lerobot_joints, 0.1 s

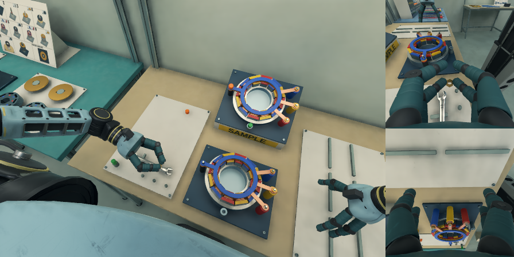R joints 81 86 -106 123 -92 60 35, 351 -290 987, 0 26 -97, -100 1 0, 112, tips 19 -66 132, 19 66 131, -19 66 131, -19 -66 131. L joints 15 85 -60 110 154 -59 -34, 278 205 1012, -12 -93 -34, -99 13 0, 8, tips 19 13 130, 19 -11 130, -19 -13 130, -19 13 131. Torso joints 843. Base. Camera 118 27 1531, 51 21 -83, 38 -93 0
{"right_j1.pos": 80.5, "right_j2.pos": 85.6, "right_j3.pos": -106.1, "right_j4.pos": 122.9, "right_j5.pos": -92.3, "right_j6.pos": 60.0, "right_j7.pos": 35.3, "right_grip.pos": 100, "right_thumb_x.pos": 18.9, "right_thumb_y.pos": -66.4, "right_thumb_z.pos": 131.5, "right_index_x.pos": 18.6, "right_index_y.pos": 65.7, "right_index_z.pos": 131.4, "right_middle_x.pos": -18.6, "right_middle_y.pos": 65.7, "right_middle_z.pos": 131.4, "right_ring_x.pos": -18.6, "right_ring_y.pos": -65.9, "right_ring_z.pos": 131.1, "left_j1.pos": 15.5, "left_j2.pos": 85.2, "left_j3.pos": -60.3, "left_j4.pos": 109.7, "left_j5.pos": 154.5, "left_j6.pos": -59.1, "left_j7.pos": -34.5, "left_grip.pos": 7, "left_thumb_x.pos": 18.8, "left_thumb_y.pos": 12.8, "left_thumb_z.pos": 129.9, "left_index_x.pos": 18.6, "left_index_y.pos": -11.2, "left_index_z.pos": 130.1, "left_middle_x.pos": -18.6, "left_middle_y.pos": -13.1, "left_middle_z.pos": 130.3, "left_ring_x.pos": -18.6, "left_ring_y.pos": 13.3, "left_ring_z.pos": 130.7, "t1.pos": 843.3, "forward.pos": 0.0, "left.pos": 0.0, "turn_left.pos": 0.0}

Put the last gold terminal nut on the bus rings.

{"right_j1.pos": 80.5, "right_j2.pos": 85.6, "right_j3.pos": -106.1, "right_j4.pos": 122.9, "right_j5.pos": -92.3, "right_j6.pos": 60.0, "right_j7.pos": 35.3, "right_grip.pos": 100, "right_thumb_x.pos": 19.0, "right_thumb_y.pos": -66.3, "right_thumb_z.pos": 131.6, "right_index_x.pos": 18.6, "right_index_y.pos": 65.6, "right_index_z.pos": 131.5, "right_middle_x.pos": -18.6, "right_middle_y.pos": 65.6, "right_middle_z.pos": 131.5, "right_ring_x.pos": -18.6, "right_ring_y.pos": -66.6, "right_ring_z.pos": 131.2, "left_j1.pos": 15.5, "left_j2.pos": 85.0, "left_j3.pos": -60.2, "left_j4.pos": 110.2, "left_j5.pos": 154.2, "left_j6.pos": -58.6, "left_j7.pos": -34.0, "left_grip.pos": 7, "left_thumb_x.pos": 18.8, "left_thumb_y.pos": 12.8, "left_thumb_z.pos": 129.8, "left_index_x.pos": 18.6, "left_index_y.pos": -11.1, "left_index_z.pos": 130.2, "left_middle_x.pos": -18.6, "left_middle_y.pos": -11.0, "left_middle_z.pos": 129.1, "left_ring_x.pos": -18.6, "left_ring_y.pos": 11.1, "left_ring_z.pos": 130.0, "t1.pos": 843.3, "forward.pos": 0.2, "left.pos": 0.1, "turn_left.pos": 0.0}
